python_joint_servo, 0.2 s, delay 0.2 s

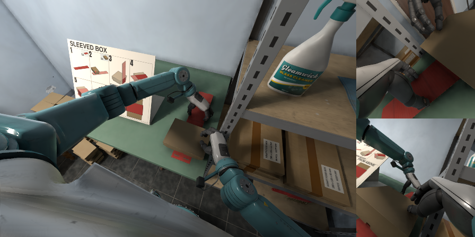R joints 24 25 -69 115 -35 -44 86, 407 54 74, 39 54 -74, 82 17 55, 13, tips 16 34 124, 21 61 125, 4 62 125. L joints 59 24 -59 63 87 -65 -67, 545 117 19, 5 -1 -100, -4 100 -1, 61, tips 15 -4 124, 21 -79 125, 4 -81 125. Torso joints 318. Base. Head 25 54. Camera 130 31 564, 53 25 -81, 42 -91 0
right.servo_j([0.417, 0.438, -1.206, 2.010, -0.605, -0.774, 1.501])
right.gripper.move(0.013)
right.move_thumb(0.016, 0.034, 0.124)
right.move_index(0.021, 0.061, 0.125)
right.move_middle(0.004, 0.062, 0.125)
left.servo_j([1.031, 0.426, -1.032, 1.093, 1.522, -1.126, -1.170])
left.gripper.move(0.061)
left.move_thumb(0.015, -0.004, 0.124)
left.move_index(0.021, -0.079, 0.125)
left.move_middle(0.004, -0.081, 0.125)
torso.move(0.318)
base.move(0.000, 0.000, 0.000)
head.move(0.438, 0.941)

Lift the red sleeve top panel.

right.servo_j([0.414, 0.438, -1.208, 2.000, -0.606, -0.769, 1.506])
right.gripper.move(0.028)
right.move_thumb(0.012, 0.018, 0.125)
left.servo_j([0.976, 0.528, -1.037, 1.331, 1.408, -1.006, -1.084])
left.gripper.move(0.046)
left.move_thumb(0.015, -0.022, 0.124)
left.move_index(0.021, -0.067, 0.123)
left.move_middle(0.004, -0.075, 0.124)
